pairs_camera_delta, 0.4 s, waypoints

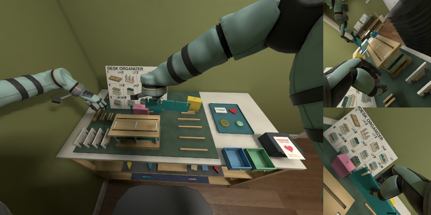R -21 -30 522, 8 65 76, 0 -76 65, 1, tips 13 30 104, 17 44 105, 4 44 105. L -323 12 564, 0 68 73, -100 -2 3, 26, tips 13 -20 104, 18 -58 105, 3 -58 105. Base. Camera 1414, 0 -68 -73

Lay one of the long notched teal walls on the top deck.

R: position x=-124 y=+25 z=-11 rotation rx=+0.7 ry=+4.0 rz=-3.7 grip=-1 thumb thumb_x=+2 thumb_y=+14 thumb_z=-5 index index_x=+0 index_y=-10 index_z=-4 middle middle_x=+0 middle_y=-5 middle_z=-3 | L: position x=+0 y=+0 z=+0 | base forward=+0 left=+0 turn_left=+0.0
